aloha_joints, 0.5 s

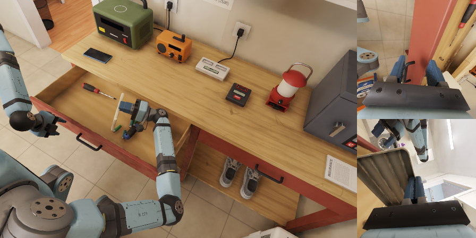R joints 36 30 -48 87 151 -76 -1, 533 -92 197, -40 88 27, 11 -25 96, 2. L joints 87 24 -122 141 36 -89 37, 337 113 123, 50 0 -86, 86 0 50, 50. Torso joints 256. Camera 115 -524 948, 54 21 -82, 48 -87 9
[1.520, 0.423, -2.128, 2.467, 0.633, -1.560, 0.637, 0.53, 0.633, 0.522, -0.845, 1.519, 2.628, -1.322, -0.017, 0.02, 0.256]

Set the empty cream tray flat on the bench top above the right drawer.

[1.522, 0.424, -2.126, 2.468, 0.636, -1.560, 0.636, 0.53, 0.721, 0.573, -0.878, 1.665, 2.402, -1.223, 0.185, 0.00, 0.255]
